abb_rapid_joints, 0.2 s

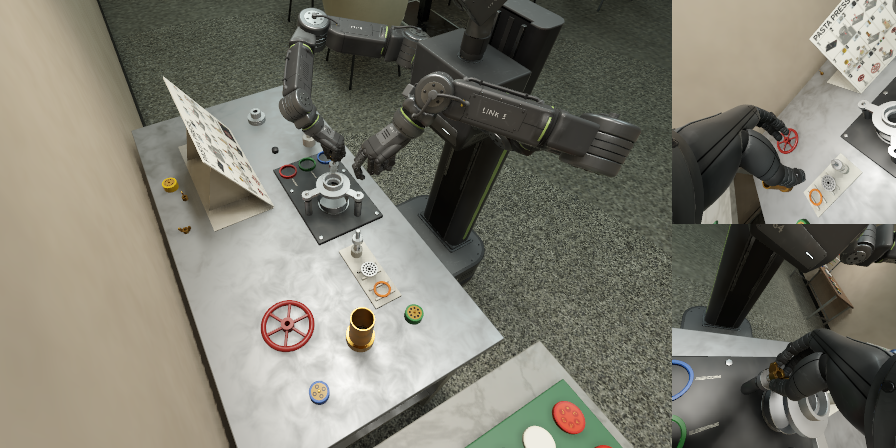R joints 103 36 -109 98 138 -74 -89, 422 -83 127, 0 0 -100, -75 66 0, 9, tips 13 26 105, 21 49 105, 5 47 105, -8 36 47, -18 35 43. L joints 149 53 -121 115 101 -68 47, 473 192 336, 0 0 -100, -98 19 0, 50, tips 13 -8 105, 20 -71 105, 5 -71 105, -8 -34 56, -18 -33 50. Torso joints 587. Base. Camera 831 656 916, -29 -52 -80, -87 49 0
T_ROB_R: MoveAbsJ [103.4,36.0,-108.6,97.7,137.5,-74.3,-89.0], vmax, fine, tool0;
T_ROB_R: g_MoveTo 9.2;
T_ROB_R: Set_thumb [13.1,25.9,104.6];
T_ROB_R: Set_index [21.3,48.6,105.4];
T_ROB_R: Set_middle [4.7,46.9,104.9];
T_ROB_R: Set_ring [-8.4,36.1,47.3];
T_ROB_R: Set_little [-18.0,34.7,43.0];
T_ROB_L: MoveAbsJ [149.2,53.3,-121.2,115.0,100.9,-67.6,46.7], vmax, fine, tool0;
T_ROB_L: g_MoveTo 50.1;
T_ROB_L: Set_thumb [12.7,-8.0,104.7];
T_ROB_L: Set_index [19.8,-70.6,105.4];
T_ROB_L: Set_middle [5.2,-70.7,105.0];
T_ROB_L: Set_ring [-8.4,-33.8,55.9];
T_ROB_L: Set_little [-18.2,-33.0,50.5];
Set_torso [587.4];
Set_base [0.0,0.0,0.0];

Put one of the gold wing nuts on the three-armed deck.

T_ROB_R: MoveAbsJ [102.7,35.9,-108.7,97.7,137.1,-73.8,-89.2], vmax, fine, tool0;
T_ROB_R: g_MoveTo 0.0;
T_ROB_R: Set_thumb [15.6,41.6,99.6];
T_ROB_R: Set_index [18.1,37.1,100.6];
T_ROB_R: Set_middle [4.7,43.1,103.1];
T_ROB_R: Set_ring [-8.9,35.6,46.8];
T_ROB_R: Set_little [-17.5,34.0,43.6];
T_ROB_L: g_MoveTo 50.0;
T_ROB_L: Set_thumb [12.9,-7.7,104.7];
T_ROB_L: Set_index [20.4,-71.0,105.4];
T_ROB_L: Set_middle [5.2,-70.7,104.9];
T_ROB_L: Set_ring [-8.4,-33.8,56.0];
T_ROB_L: Set_little [-18.1,-33.0,50.6];
Set_base [-0.1,0.0,0.0];
